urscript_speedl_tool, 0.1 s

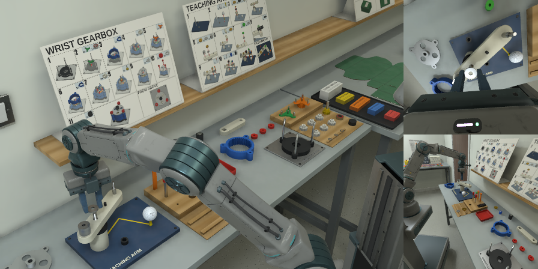R -300 824 940, 0 100 0, 86 0 51, 29. Base. Camera 989, 0 54 84, 100 0 0

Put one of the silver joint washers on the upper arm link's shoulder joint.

speedl(in_tool([0.000, 0.000, 0.000, 0.00, 0.00, 0.00]), a=5)
rq_move(211)
set_base([0.000, 0.000, 0.00])
